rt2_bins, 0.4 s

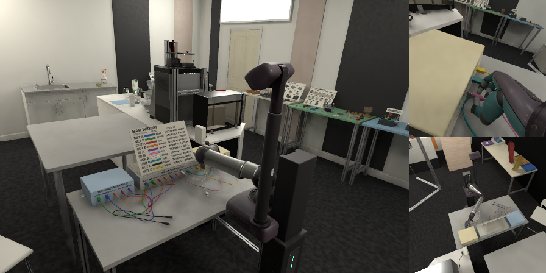R 704 -261 35, 40 -1 -92, -3 -100 0, 0, tips 18 35 106, 19 55 108, 6 45 63, -10 43 56, -22 42 50. Base. Camera -609 924 901, 73 -59 -34, -62 -79 4

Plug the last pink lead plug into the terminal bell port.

0 129 128 128 128 129 127 255 128 128 128 128 128 128 128 128 128 128 128 128 128 128 128 128 128 128
